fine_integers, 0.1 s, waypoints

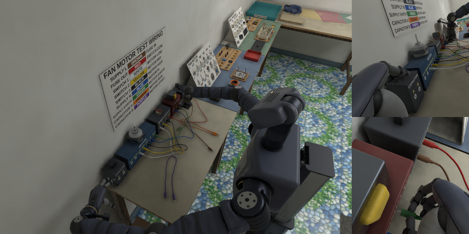R 597 -537 39, 39 34 -86, -14 -90 -42, 0, tips 16 35 106, 20 56 108, 7 45 64, -10 43 57, -22 42 52. L 638 240 153, -16 -58 -80, -44 77 -47, 96, tips 15 12 123, 21 -106 124, 4 -106 125, -13 -107 122, -28 -104 102. Camera 188 613 1166, 25 -66 -70, -93 -37 1
59723,-53688,3861,-26800,3084,-5092,0,1637,3548,10570,1967,5552,10772,669,4469,6405,-973,4252,5703,-2203,4158,5200,63801,23989,15270,5629,-26760,8118,9600,1501,1200,12308,2109,-10566,12423,398,-10620,12530,-1253,-10690,12154,-2813,-10437,10222

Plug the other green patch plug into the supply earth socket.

59956,-53637,4008,-26742,3028,-5298,0,2004,5598,9281,2273,3587,9381,670,4467,6287,-1073,4250,5583,-2199,4157,5082,63909,23979,15197,5713,-26748,8186,9600,1500,1196,12309,2112,-10563,12425,397,-10616,12531,-1257,-10692,12153,-2816,-10435,10224
